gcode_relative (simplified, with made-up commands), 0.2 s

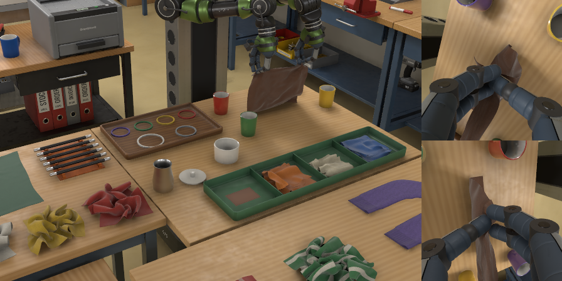R 342 -19 202, -37 0 -93, -93 0 37, 0, tips 0 -9 144, 12 3 146, -12 3 144. L 342 192 193, -37 0 -93, 89 30 -35, 0, tips 0 5 144, 12 1 145, -12 -4 147. Base. Camera 1861 -1159 1003, -73 46 -50, 52 85 1

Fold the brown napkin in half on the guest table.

T1 G91 G1 X15.2 Y-0.2 Z-8.8 A0.0 B-1.2 C0.0 S0.0
T2 G91 G1 X14.8 Y-0.2 Z-8.8 A0.1 B-1.0 C0.0 S0.0
